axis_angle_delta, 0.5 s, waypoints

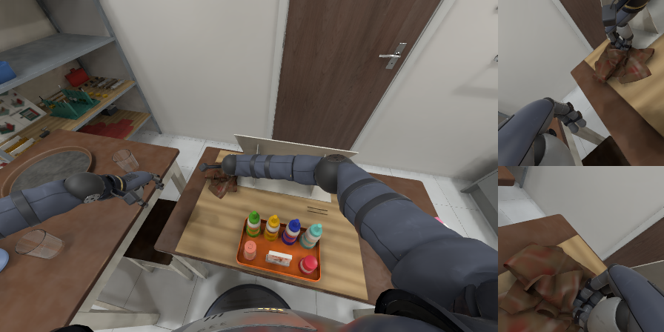R 619 28 49, 0 0 -100, 100 -1 0, 0, tips 15 47 121, 21 58 126, 4 53 123, -12 52 122, -28 54 110. L 480 301 151, 0 0 -100, -92 39 0, 59, tips 15 -10 125, 24 -84 125, 7 -84 126, -10 -40 66, -22 -39 60. Base. Camera 126 -6 704, 63 -6 -77, -9 -100 0

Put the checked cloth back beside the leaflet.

right position: 1.0 -2.5 -0.3; rotation: 0.73 0.48 0.48 0.1; thumb: 0.2 1.3 -0.6; index: -0.1 -1.3 -0.5; middle: 0.0 -0.1 0.0; ring: 0.0 0.0 0.0; little: 0.0 0.0 0.0
left position: 0.0 0.0 0.0; gripper: 5.9; thumb: 0.0 0.0 0.0; index: 0.0 0.0 0.0; middle: 0.0 0.0 0.0; ring: 0.0 0.0 0.0; little: 0.0 0.0 0.0
base: 0.0 0.0 0.0
